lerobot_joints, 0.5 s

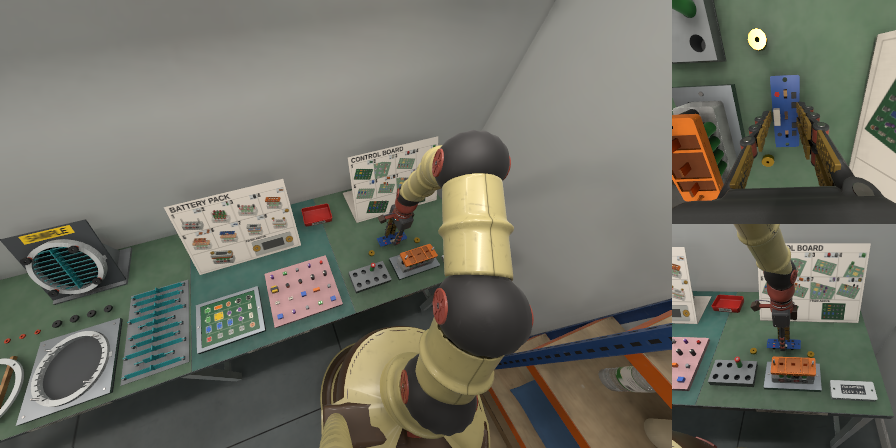R joints 9 24 39 88 0 28 65, 574 -85 36, 0 0 -100, 96 27 0, 42. Torso joints 262. Base. Camera 49 187 941, 55 -3 -83, -5 -100 0
{"j1.pos": 9.0, "j2.pos": 24.3, "j3.pos": 39.0, "j4.pos": 88.0, "j5.pos": 0.3, "j6.pos": 28.2, "j7.pos": 64.8, "grip.pos": 32, "t1.pos": 261.6, "forward.pos": 0.0, "left.pos": 0.0, "turn_left.pos": 0.0}

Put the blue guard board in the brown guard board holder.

{"j1.pos": 9.0, "j2.pos": 24.6, "j3.pos": 39.0, "j4.pos": 87.9, "j5.pos": 0.1, "j6.pos": 28.3, "j7.pos": 65.0, "grip.pos": 41, "t1.pos": 261.5, "forward.pos": 0.1, "left.pos": 0.1, "turn_left.pos": 0.0}
